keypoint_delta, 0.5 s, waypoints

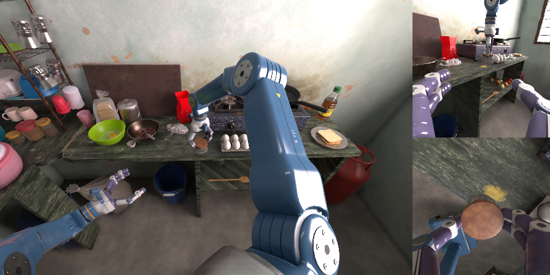R -22 588 601, 0 100 -1, 79 1 62, 59, tips 0 -37 145, 12 38 146, -12 39 146. L -279 592 380, 68 0 74, 74 0 -68, 100, tips 0 59 145, 12 -58 147, -12 -58 146. Camera 678, 1 68 73, 100 -1 0

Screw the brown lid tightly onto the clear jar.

R527535521513502510488500495t500529492i500477495m500476495 L499501501504497495498498502t500501500i500500500m500500500
